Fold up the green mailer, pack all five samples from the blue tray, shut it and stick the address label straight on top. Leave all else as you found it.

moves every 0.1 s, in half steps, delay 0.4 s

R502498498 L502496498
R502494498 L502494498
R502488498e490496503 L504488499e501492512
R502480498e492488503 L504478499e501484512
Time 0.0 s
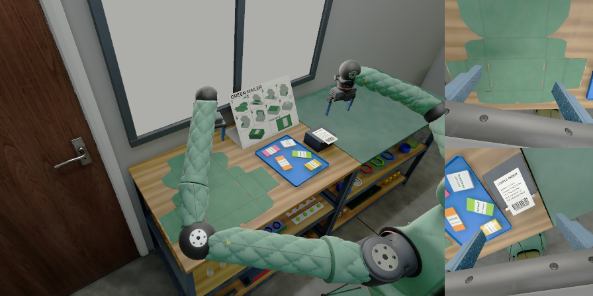C542 R640702534500600500594500534110e756694525 L487699470500600499594501535110e487697356

R504474499e492482503 L504470499e501476512
R504466499e492474503 L502466498e501470512
R502458498e490466503 L502458498e501462512
R502452498e490460503 L502450498e501454512
R502446498e490456501 L504444499e500452514
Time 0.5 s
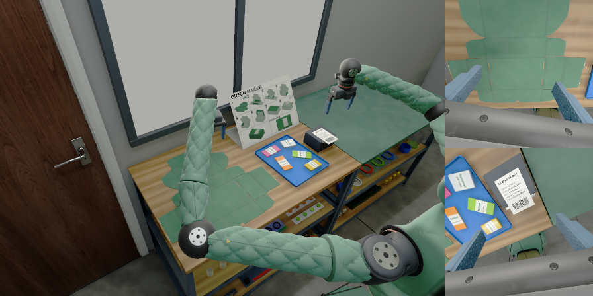C542 R639699534500600500594500534110e755692525 L487696470500600499594500535110e487695356

R502440498e488454501 L504440499e502454518
R502450498e488464503 L502450498e502462516
R502462498e490470503 L502458498e501464512
R504462499e492468503 L502460500e501462512
R504458499e492466503 L504456499e501460512
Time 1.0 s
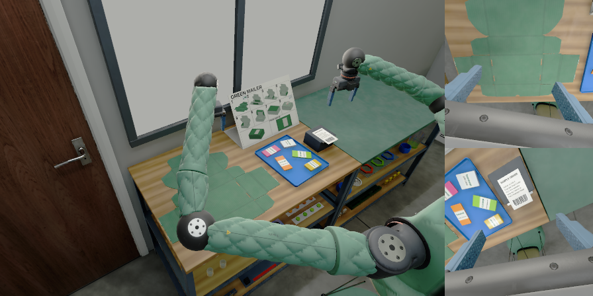C542 R640687534500600500594500534110e755681525 L487684470500600499594500535110e487684356

R504454499e490464503 L504454499e501458512
R502454498e490462503 L502454498e501458512
R502454498e490460503 L502452498e500458514
R502454498e490462503 L504452499e500458514
R504452499e490462503 L504452499e500456514
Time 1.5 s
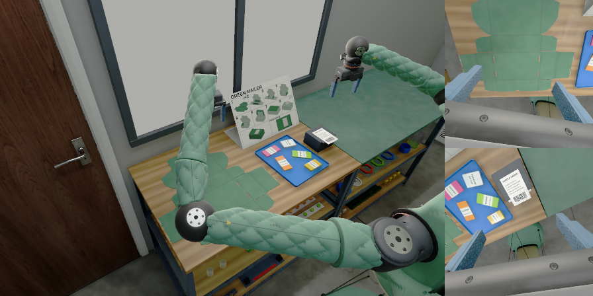C542 R640676534500600500594500534110e755670525 L487672470500600499594500535110e487673357

R504450499e490460503 L504450499e501454512
R502452498e490460503 L502450498e501456512
R502452496e488460503 L502450498e500456514
R502452498e490460503 L504452499e500456514
R504454499e490460503 L504452499e500456514
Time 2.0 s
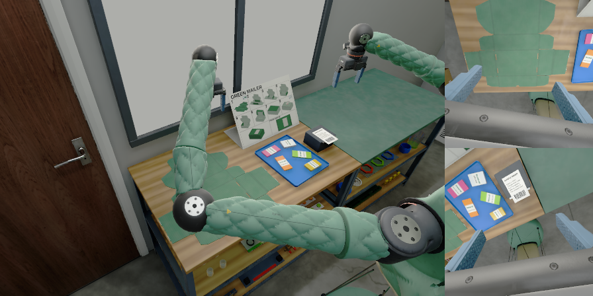C542 R640663534500600500594500534110e755658525 L487660470500600499594500535110e487661357

R504456499e490462503 L504454499e501456512
R504452499e488460503 L504450499e500456514
R502450498e488460503 L502450496e500456514
R502452498e488460503 L502452498e500456514
R502454496e488462503 L504452499e500456514
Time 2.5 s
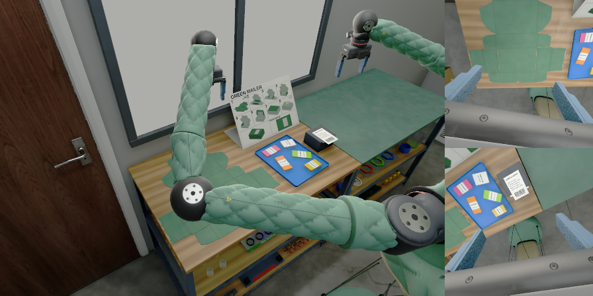C542 R640651534500600500594500534110e755645525 L487647470500600499594500535110e487648357

R504454497e490462503 L504452499e500456514
R504454499e490462503 L504452499e500456514
R504452499e488460503 L504450499e500456514
R502456498e488462503 L504454499e500456514
R502462498e490466503 L504462499e501460512
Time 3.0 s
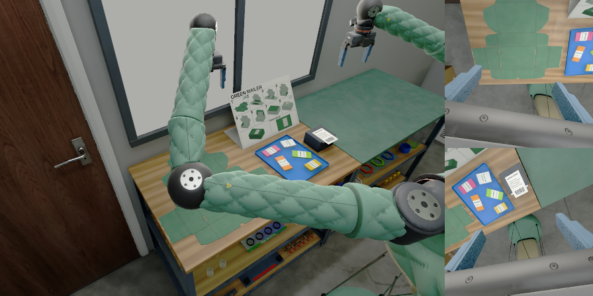C542 R639638534500600500594500534110e755633525 L487635470500600499594500535110e487636356

R504470499e490474503 L504470499e501468512
R504480499e490484503 L502478498e500480514
R502488498 L502484498e500492514
L504492499e500498514
hold
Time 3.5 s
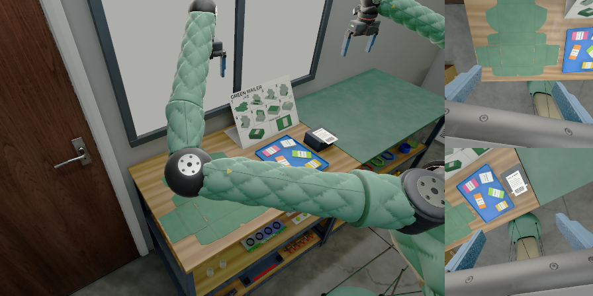C542 R639628534500600500594500534110e756621525 L487624470500600499594500535110e487624356

hold
hold
B500501500
B499504501
B499509503
B498515505
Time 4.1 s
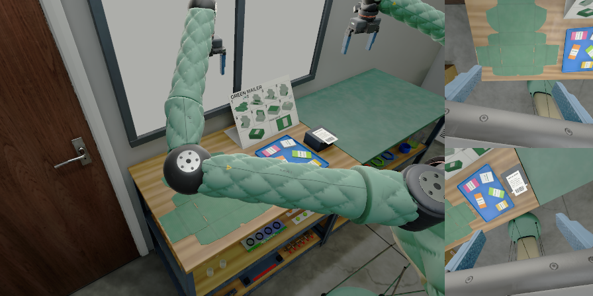C542 R639626534500600500594500534110e756618525 L487623470500600499594500535110e487621356

B497520507
B497524508
B496529510
B495534512
B495537512
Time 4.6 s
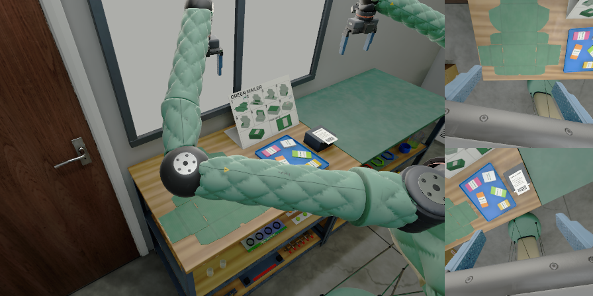C542 R635626532500600500594501535110e750618523 L483622467500600499593501536110e483621352

B494540514
B493544516
B493547516
R504496499 B493550517
B493549517
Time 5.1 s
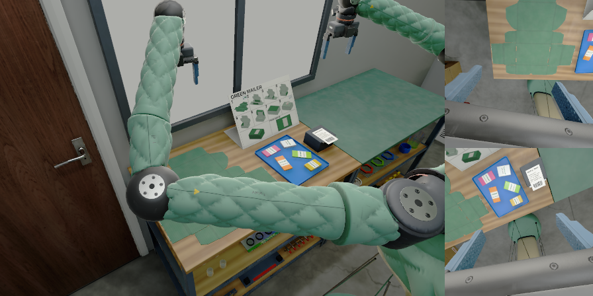C542 R612626521500600500592500539110e729618518 L463623450500600499592500539110e469621336

B493552518
B493552517
B492551517
B492551518
B493550517
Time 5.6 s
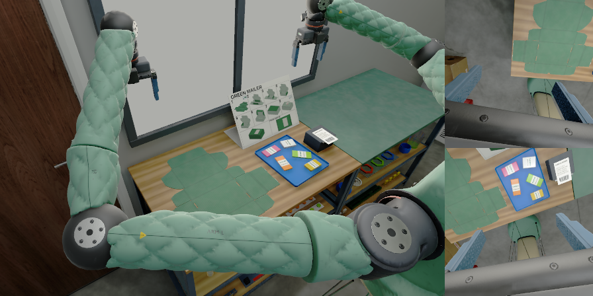C542 R579626504500600500590500544110e696618507 L435623423500600499589500545110e448621309

B493549517
B493545516
B494543515
B495539513
B495536512
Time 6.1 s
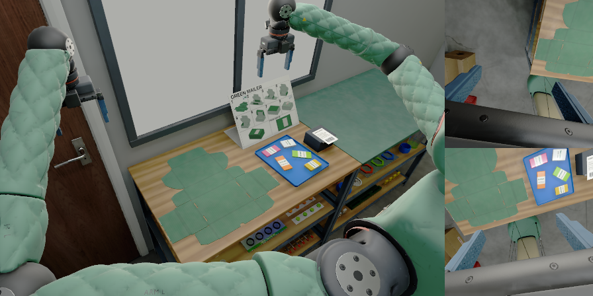C542 R545626483500600500587500550110e662618494 L407622393500600499586500551110e426621280

B495532511
B496528510
B497522507
B497518506
B498513504
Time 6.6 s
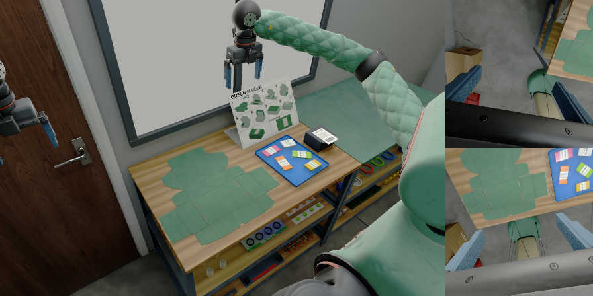C542 R518626464500600500584500555110e634618481 L384623367500600499583500555110e411621256

B499508503
hold
hold
hold
hold
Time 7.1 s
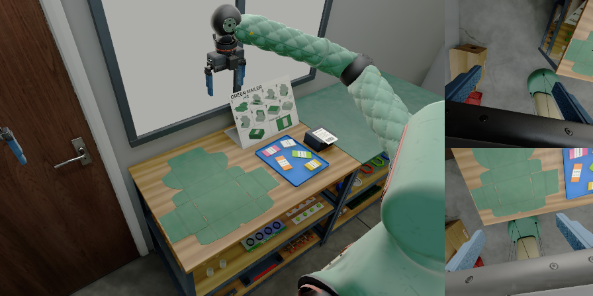C542 R505626453500600500582500557110e621618474 L374622352500600499582500558110e403621242

R499498492498500502500
R496500487496502501500
R496502483494502503500e490502499
R496502481489502505500e494500499
R497502477485504506500e494510501
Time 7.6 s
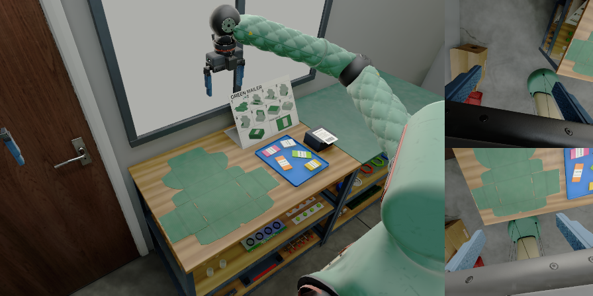C542 R504626453500600500582500557110e619618474 L374622352500600499582501558110e403621241

R493504471481506508500e494510501
R490504465479506509500e496510501
R487500460477508509500e496510501
R485498454472510511500e496506500
R486496450469512510500e498508500
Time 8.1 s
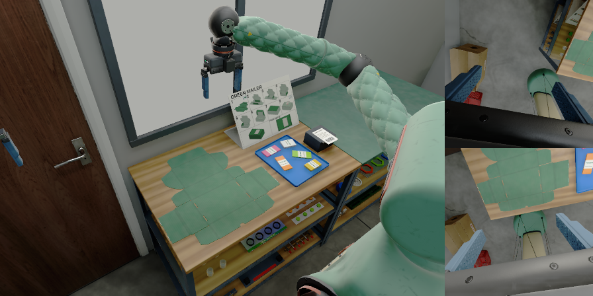C542 R502627448496600491583508555110e620618474 L373622352500600499582500558110e403621241

R486490448465514510500e498512502
R485484444461516509500e498510502
R483480442457518507500e500512502
R481474441451522504500e500514502
R481464445449524504500e502514502
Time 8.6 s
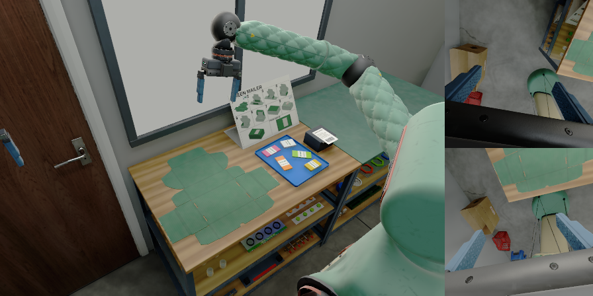C542 R498628437486594469586527543110e622619474 L373623352500600499582500558110e403622241

R480458449445526501500e504518502
R479450455442528499500e502518502
R478444463438530494500e502516502
R475438473434532492500e502516502
R474436485433534488500e504518502
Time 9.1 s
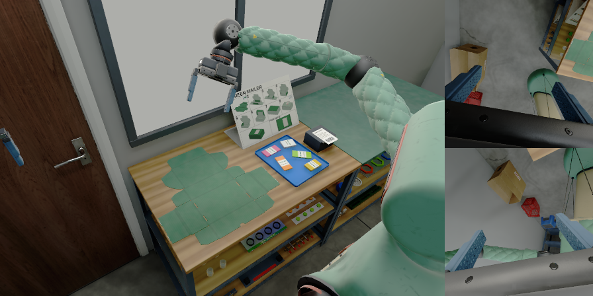C542 R491622421472573437589543511110e626620475 L373622352500600499582500558110e403621241

R472436501431534484500e508514501
R468434516426534481500e508514501
R466438532422536476500e504522502
R464446548421536472500e508520503
R464460562421536470500e508520503
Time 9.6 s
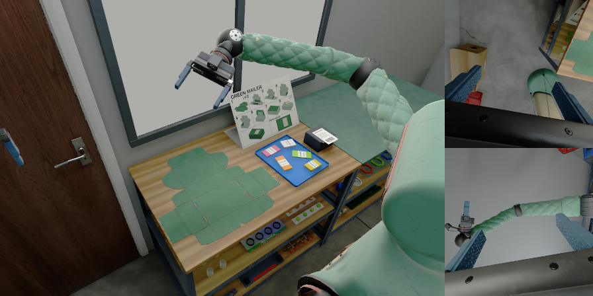C542 R484607412454532417588529462110e630622475 L374622352500600499582500558110e403621241

R465476574419536468500e510516501
R467490587416538465500e510518501 L504496499
R470512593418536462500e510518501
R474530600416534460500e510514501
R482552599416534460500e508516501
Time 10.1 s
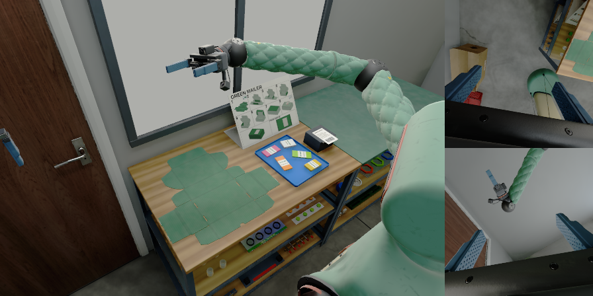C542 R473592423429490430569469435110e635624475 L373622352500600499582500558110e403621241

R488570595417536456500
R499588587419534454500
R510606580419536454500
R522618571423536454500e504516500
R533628562425536453500e504510500
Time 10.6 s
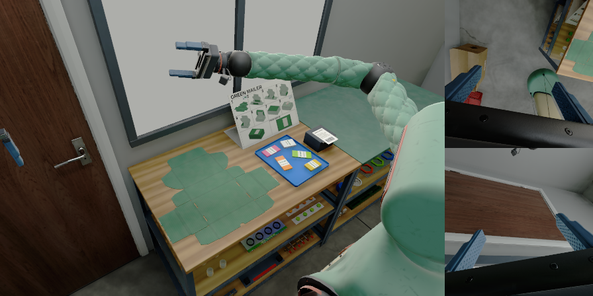C542 R464598450406481472527408470110e641626475 L373622352500600499582500558110e403621241

R542626551433534452500e508500499
R551620541441534453500e504504500
R558608537449534454500e500510500 Le496502518
R564596536457534456500e502506500
R571592533465532459500e502516500
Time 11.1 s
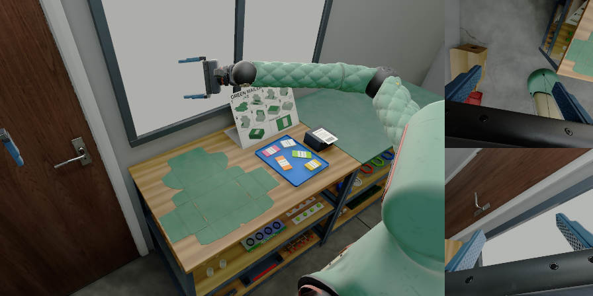C542 R467628471402518507486410542110e647630475 L373622352500600499582500558110e403621241

R571574531469530460500e494512501
R573568527473528460500e496514501
R575560525476526463500e494516501
R574550521480524465500e494514501
R572544517480524465500e494512501
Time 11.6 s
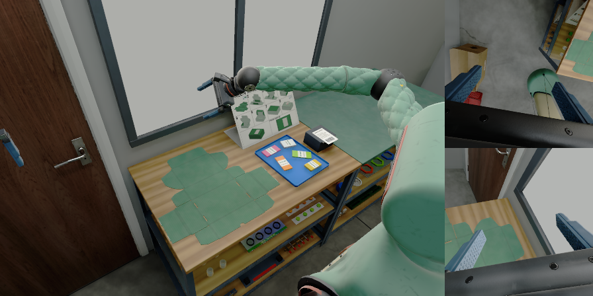C542 R483659482423561517477449583110e652632475 L373622352500600499582500558110e403621241

R571540513482522468500e492516501 Le496500518
R569532508484520470500e490520503
R564524506485518472500e490512503
R564524504487518472500e490512503
R556518501489514476500e490512503
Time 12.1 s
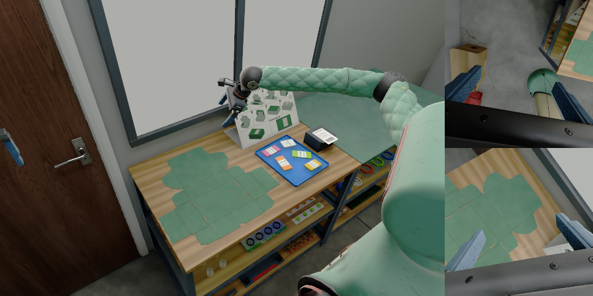C542 R503676488453587515487476596110e655635474 L374622352500600499582500558110e403622241

R552514500489512478500e490510503
R548510500491512479500e488508503
R544508499492510481500e486508502
R536504498494508485500e486512502
R531502498493506489500
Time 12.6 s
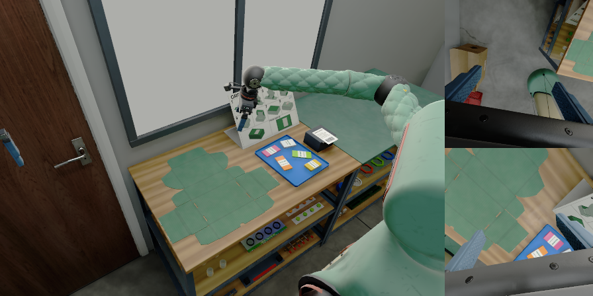C542 R520684490480598508500492600110e657638474 L374623351500600499582500558110e403621241

R527502497495506489500
R520502498497504492500
R512500499499502496500
R508498499
hold
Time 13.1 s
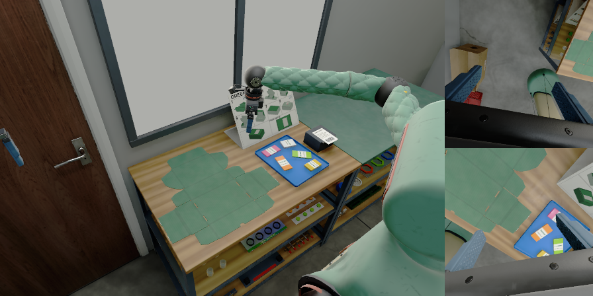C542 R530687489496600501508499600110e659639474 L373622352500600499582500558110e403621241

hold
hold
hold
hold
R504496499
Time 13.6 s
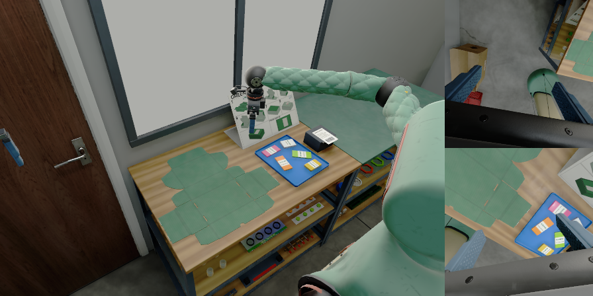C542 R533687489500600500510500600110e659639474 L373622352500600499582500558110e403621241

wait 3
R466530512500488500470 L539528541506506503470
R428564525500476500500 L575560582511510505500
R416582530500474498500 L585580599513512506500e491514539
R418580530500474500500 L582582601514512504500
R422578525500472502500e405538502 L587576599516512504500
R427572521502472502500e407532499 L583568597516512504500
R427574521502472500500e396534495 L581570595515512506500
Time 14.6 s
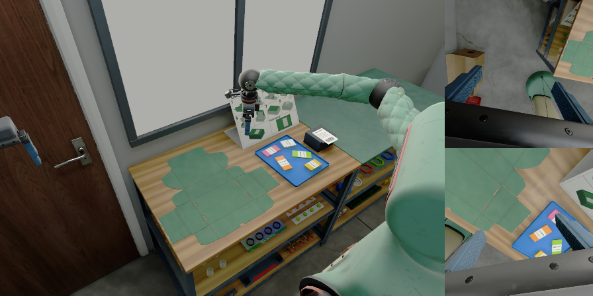C542 R525694492500600500501500600098e651642475 L381629360498600503584500555097e402623244

R424574525502472500500 L581576597515512506500
R424574529502474502500 L575576596516512504500
R428576525502474502500 L574576600516512504500
R456546517502484502500 L580574602516512504500
R487512504 L586570605515512506500e500534599
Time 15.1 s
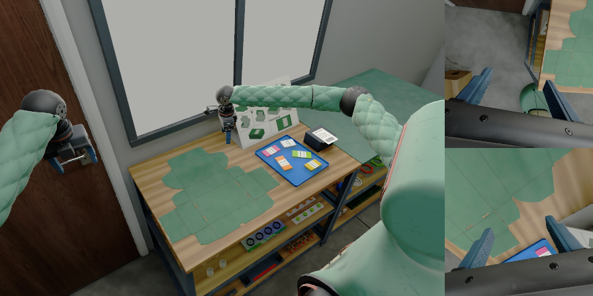C542 R503716499501600499475501597080e627651475 L403652388495599516590498544080e400627256

L586566601515512506500e504532599
L583564597515512506500e508534598
Re476506495 L581570599517512506500e509542604
R500498500 L580574600515512506500e517548605
L577570596516512504500e522546601
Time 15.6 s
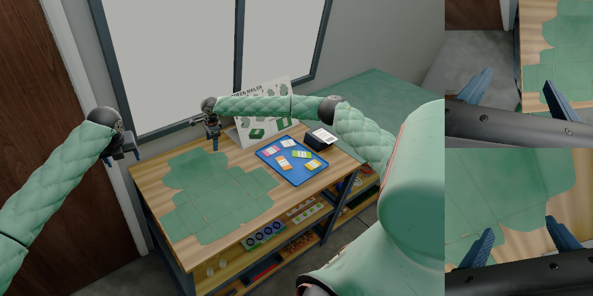C542 R488731505500600499459501591080e612658473 L423673416493595530594496533080e399635277

L578572590516512504500
L582574591515512506500
L582574591515512506500e538556601
L577578592513510506500e544556602
L566582589511508505500e547560594
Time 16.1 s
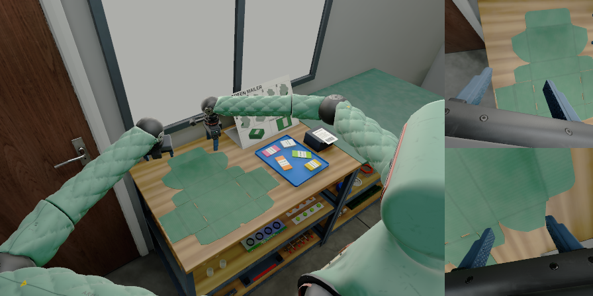C542 R488731505500600499459501591080e611658473 L444693442493590543597497522080e402644301

L552588583510506503500e550564587
L537592575508504501500e551564577
L522596563e550564567
L515598558e553562565
L513592558502500502500e555558563
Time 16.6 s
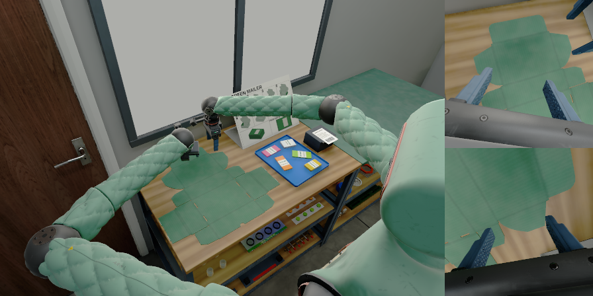C542 R489730505500600499459500591080e612658473 L465716467494584554599500512080e411658325

L515586556e557554561
L508550535
L501516510
hold
L499496496
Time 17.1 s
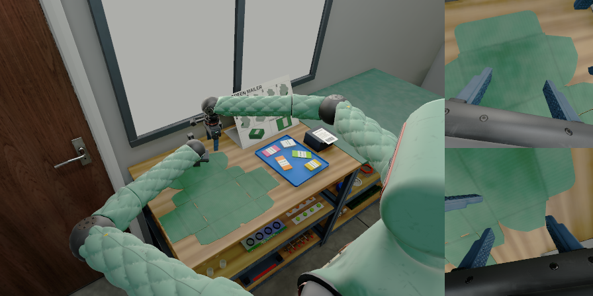C542 R489730505500600499459500591080e612658473 L472742486495583556600500509080e423673341

hold
hold
R498498498 L498496498
L499494496
R499496496
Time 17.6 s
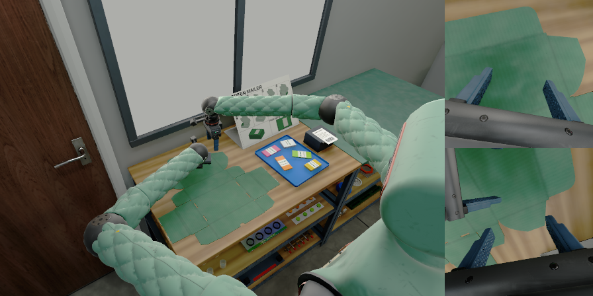C542 R489730505500600499459500591080e612658473 L473749491494582556600500510080e427676345

hold
hold
hold
L498526500
L496550501
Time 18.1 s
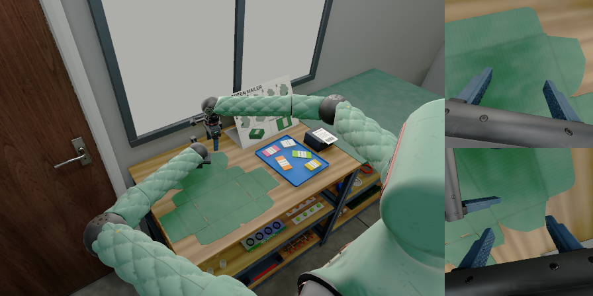C542 R489731505500600499459501591080e611658473 L473749491494582556600500510080e427676345

L496546500
L498526498
L499516496
L501512492
L502504480e504504502
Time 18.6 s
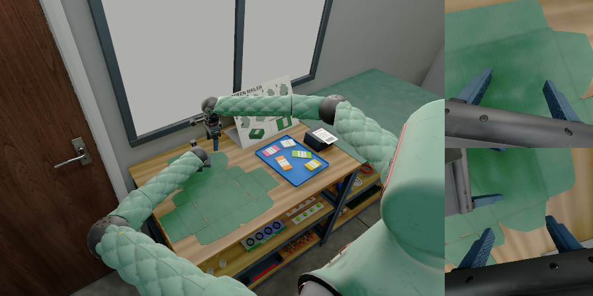C542 R489731505500600499459500591080e611658473 L472756491494582556600500510080e429680346

L504502466
L503502462
R493500495500498498500 L503500462
R467510486500494498500 L503502460
R439520474498490500500 L503502462
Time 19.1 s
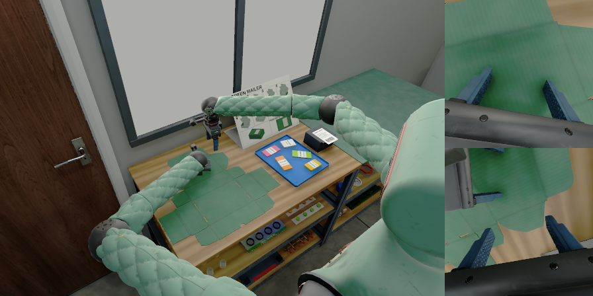C542 R489730505500600499459500591080e611658473 L472760489494582557600500510080e429682345

R425524471498486500500 L503504462
R421526472498486498500e395522465 L503504460
R420526476498488498500e388518460 L503504460
R424526479498488500500 L505504460
R438536482500490500500 L505504462
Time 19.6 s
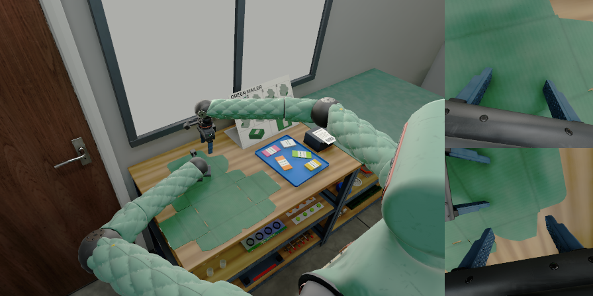C542 R480734501501600498454502589080e604660471 L473760480494582557600500510080e424683337

R450548484500492500500 L507504463e493498489
R468560494 L506506466e495500491
R480564500 L506506470
R492542501 L504506480
hold
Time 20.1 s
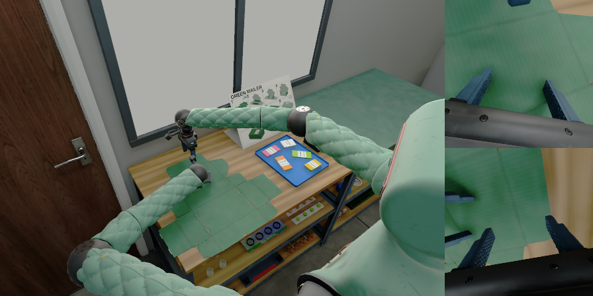C542 R459744496503600496445505583080e580664463 L474760470494582558600500510080e421684330

hold
hold
hold
L502506496
hold
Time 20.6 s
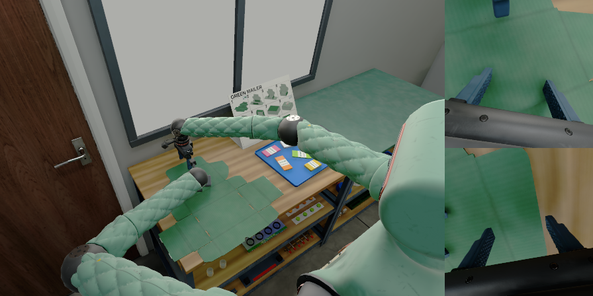C542 R455755496503600496444505583080e572671457 L474760466494582557600500510080e419683326

R504496500
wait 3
R502516498500496500500
R500534496500494500500
R502534496500496500500
R504520500
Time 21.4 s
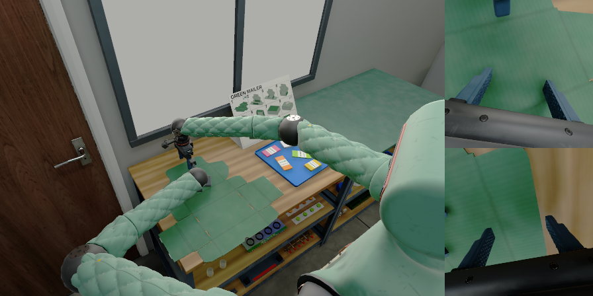C542 R455755496502600496444504583080e572671457 L474760466494582557600500510080e419683326

R506508501
R506504497
R509504493
R509504489e484506486
R510504487
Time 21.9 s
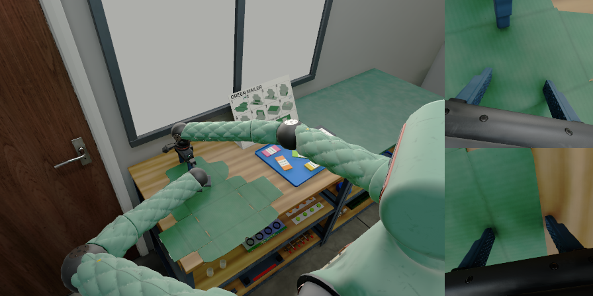C542 R455761496503600496441504581080e571675455 L474760466494582557600500510080e419683326

R510504487
R509498489
R509492491
R509480491
R512470487
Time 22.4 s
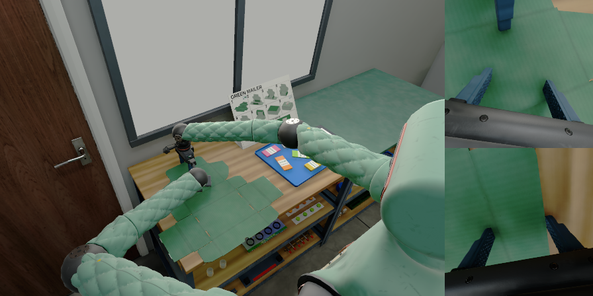C542 R456761495502600497441504581081e572674456 L474760465494582557600500510080e419683326

R516464484
R516466484
R502486498
R487512521
R483528520
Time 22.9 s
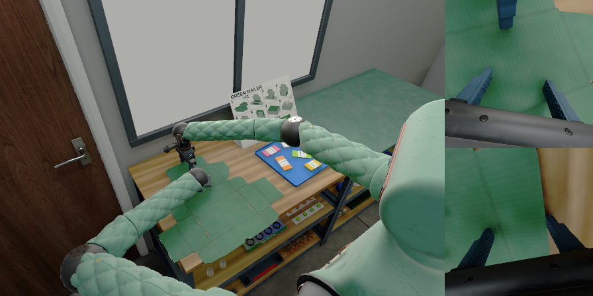C542 R457758494502600497441503581082e575673458 L474760465494582557600500510080e418683326

R491528511
R502518500
R509508493e481508488
R511502489
R512496485
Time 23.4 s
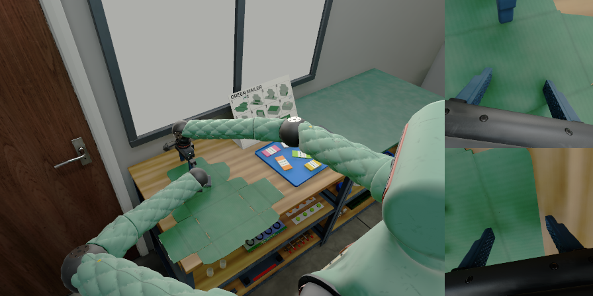C542 R456758495503600496441505581080e572673456 L474760465494582557600500510080e419683326

R512484487496500498500
R509470491491500493500
R512462483487500490500
R517458478487500492500
R519462476487498492500
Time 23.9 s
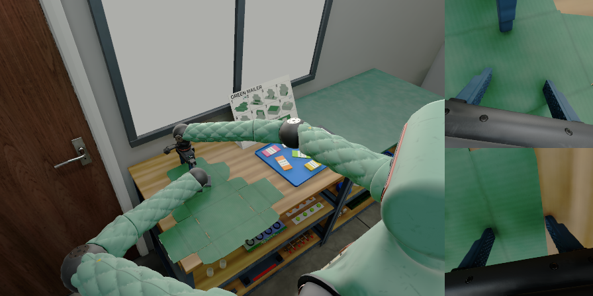C542 R457761494502600497441504581081e574674457 L474760465494582557600500510080e419683326

R518462484489500491500
R514474484491500493500
R514488484
R516502484504500502500e508504501
R519512480511500507500e521506509
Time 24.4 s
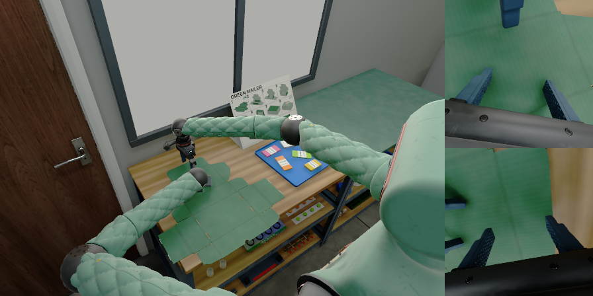C542 R460752490509599487442515580080e574671458 L474760465494582557600500510080e419683326

R518518482513500510500e523510509
R514522484513500512500e522518505
R510518487511500509500
R510514487507500505500
R507506493504500502500
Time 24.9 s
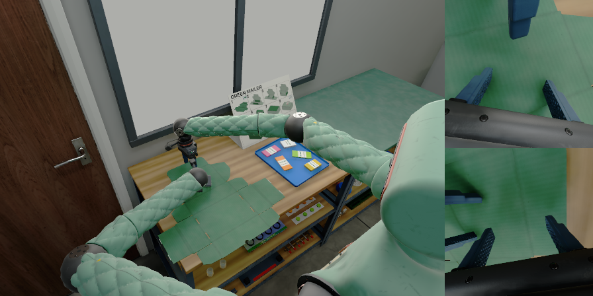C542 R463751486509599488442515580080e580670461 L474760465494582557600500510080e419683326

hold
hold
R483478526500502500500
R465466554500504500500
R461492558
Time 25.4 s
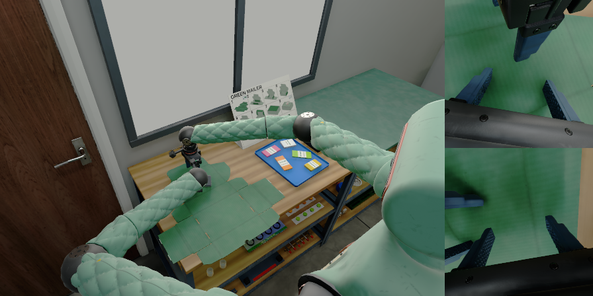C542 R466756482503600497441504581080e587672463 L474760465494582557600500510080e419683326

R470530545500502500500
R485542526
R499536508e461520475
R504526499
R504518499
